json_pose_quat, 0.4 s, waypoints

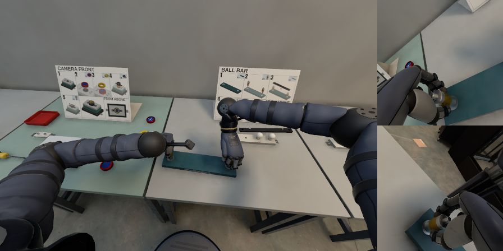R 436 -120 66, 0 0 -100, -95 -31 0, 22, tips 16 28 124, 24 65 126, 6 64 126, -10 40 66, -21 39 60. L 440 140 68, 0 0 -100, -99 -14 0, 22, tips 15 -26 125, 24 -63 126, 7 -63 126, -10 -40 66, -22 -39 60. Camera 131 12 558, 70 10 -71, 14 -99 0
{"right": {"position": [0.436, -0.120, 0.066], "rotation": [0.001, 0.809, -0.587, -0.001], "gripper": 0.022, "thumb": [0.016, 0.028, 0.124], "index": [0.024, 0.065, 0.126], "middle": [0.006, 0.064, 0.126], "ring": [-0.010, 0.040, 0.066], "little": [-0.021, 0.039, 0.060]}, "left": {"position": [0.440, 0.140, 0.068], "rotation": [0.001, 0.755, -0.656, 0.000], "gripper": 0.022, "thumb": [0.015, -0.026, 0.125], "index": [0.024, -0.063, 0.126], "middle": [0.007, -0.063, 0.126], "ring": [-0.010, -0.040, 0.066], "little": [-0.022, -0.039, 0.060]}}

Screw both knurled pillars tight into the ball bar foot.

{"right": {"position": [0.437, -0.119, 0.066], "gripper": 0.003, "thumb": [0.019, 0.065, 0.107], "index": [0.021, 0.045, 0.118], "middle": [0.005, 0.045, 0.117], "ring": [-0.010, 0.040, 0.063], "little": [-0.020, 0.039, 0.057]}, "left": {"position": [0.439, 0.140, 0.067], "rotation": [0.001, 0.754, -0.656, 0.000], "gripper": 0.003, "thumb": [0.018, -0.058, 0.113], "index": [0.022, -0.048, 0.120], "middle": [0.006, -0.052, 0.120], "ring": [-0.010, -0.040, 0.063], "little": [-0.020, -0.039, 0.056]}}
